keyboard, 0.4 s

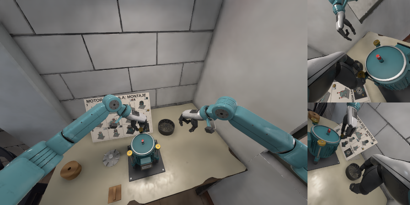R 172 446 341, -1 100 0, -69 0 73, 23, tips 15 20 124, 15 73 126, 6 43 74. L -74 474 349, 0 100 0, -97 0 -23, 9, tips 13 -31 124, 17 -66 126, 7 -45 70. Base. Camera 1432, 0 63 78, 100 0 0

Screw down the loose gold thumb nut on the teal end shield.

R> x1 L> x9 thumb -5 -4 0 index 4 2 -1
